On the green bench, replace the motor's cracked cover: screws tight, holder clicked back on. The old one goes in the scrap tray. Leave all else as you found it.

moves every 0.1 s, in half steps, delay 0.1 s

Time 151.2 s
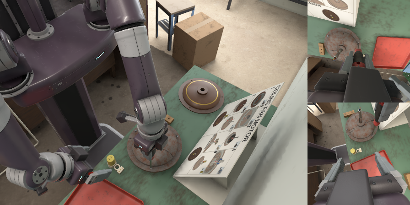C553 R457667321539582542573500432094e419557323 L497668330500600500454500411033e478564378

L500498507500422500500
L500500507500422500500
L500498507500422500500
L498498508500420500500
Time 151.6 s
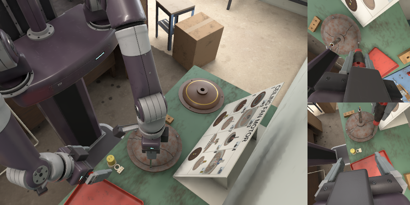C553 R457667321539582542573500432094e419557323 L498668331500600500510500401033e478564378

L499498506500420500500
L500498510498422501500
L500498510498422501500
L497498507500424500500
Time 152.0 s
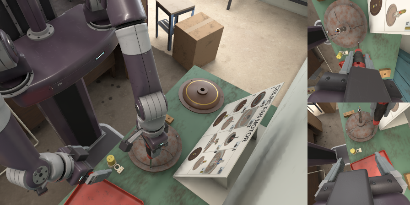C553 R457667321539582542573500432094e419557323 L497668332500600499564500423033e479563379

L496498505500438500500
L498498504500454500500
L499494503500476500500
L499490503500492500500
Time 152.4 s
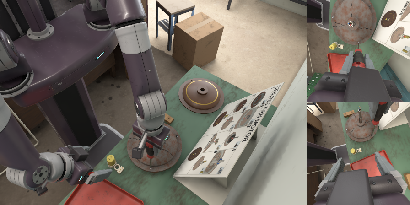C553 R457667321539582542573500432094e419558323 L497668332500600500586500449033e478563379

L499488503
L499490503
hold
L499496503
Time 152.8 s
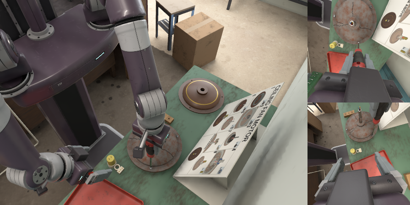C553 R457667321539582542573500432094e419557323 L497667332500600500586500450033e478562379

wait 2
L501490504
L502482506500504500500
L506476508500528500500
L512474511500556500500
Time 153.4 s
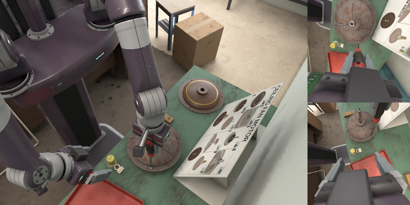C553 R457667321539582542573500432094e419557323 L497665332500600500585500447033e478560381

L519476516500572500500
L522482521500578500500
L524486525500582500500
L524488525500582500500
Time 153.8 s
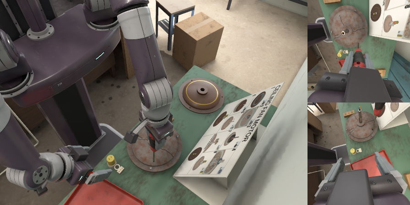C553 R457667321539582542573500432094e419558323 L501660336500600500545500411033e480557384

L524488525500582500500
L520492525502582499500
L520494525502584499500
L521496527500584500500
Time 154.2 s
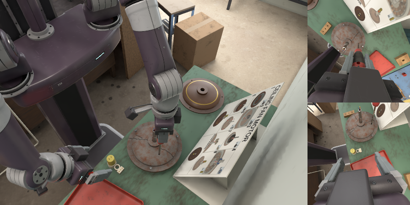C553 R457667321539582542573500432094e419558323 L506659340500600500486500401033e482555387

L521498530500582500500
L522498528500582500500
L521496527500582500500
L519498528500582500500
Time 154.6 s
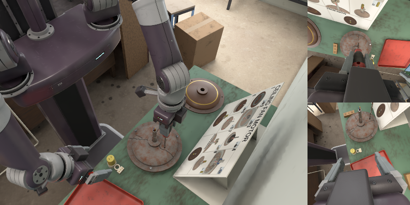C553 R457667321539582542573500432094e419558323 L511659346500600500431499427033e485553390

L518498529500582500500
L513498530501582497500
L516500530501582497500
L520502532500584500500
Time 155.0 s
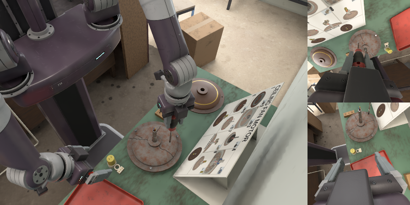C553 R457667321539582542573500432094e419557323 L515659351500600500402500479033e487552393

L517504535500582500500
L514508534500582500500
L510512532502582499500
L510514532502580499500
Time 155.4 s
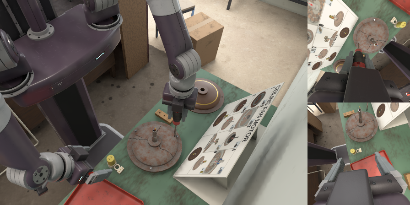C553 R457667321539582542573500432094e419558323 L519660358499600500408500539033e490552395

L509520530499570498500
L508524521500554500500
L504522512500530500500
L501518504
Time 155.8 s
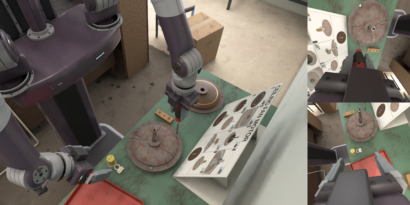C553 R457667321539582542573500432094e419557323 L521665363500600500435500576033e492554396

L498510504
hold
hold
hold
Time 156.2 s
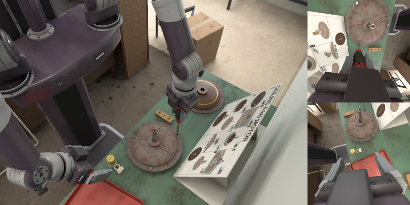C553 R457667321539582542573500432094e419557323 L521667363500600500436500577033e492555396

L500502500
L502506499
L500508500
L497506502499498498500
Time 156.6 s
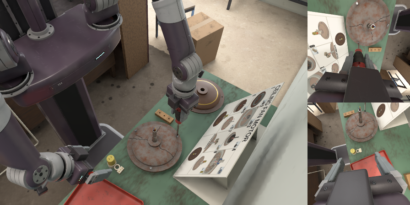C553 R457667321539582542573500432094e419557323 L521668363500600500436500577033e493556395

L497502502499484498500
L500498500500468500500
L503498498501448502500
L500498500500434500500
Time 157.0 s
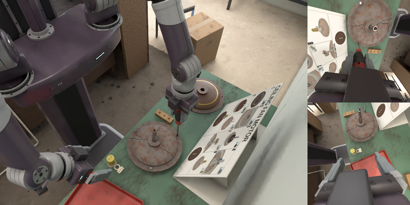C553 R457667321539582542573500432094e419557323 L521669362500600500425500566033e493557395

L503498501500426500500
L503498501500426500500
L503500501500426500500
L502500503500426500500
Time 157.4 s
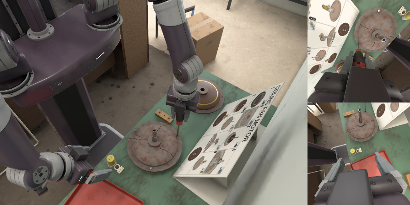C553 R457667321539582542573500432094e419557323 L522669362500600500402500517033e493557394

L503500505498424501500
L502500503500424500500
L501500504500426500500
L501500504500426500500
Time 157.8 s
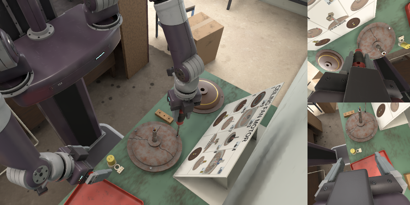C553 R457667321539582542573500432094e419558323 L522669362500600500407500463033e494557395

L504500502501424502500
L504500502501426502500
L502500506498426501500
L503500508498426501500
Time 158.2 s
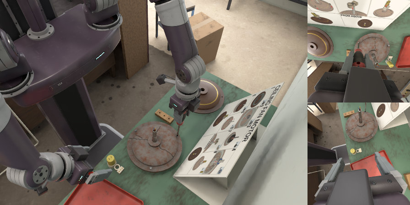C553 R457667321539582542573500432094e419557323 L523669362500600500441500420033e494557395

L501500504500424500500
L499500506500424500500
L499500506500426500500
L501498509498426501500
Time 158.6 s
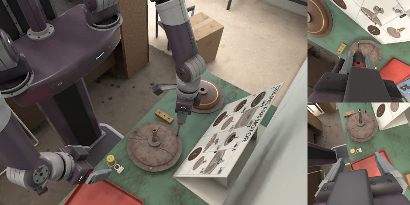C553 R457667321539582542573500432094e419558323 L523669363500600500492500400033e495557395

L497498507500426500500
L497498507500424500500
L495498506500426500500
L498498508499426503500
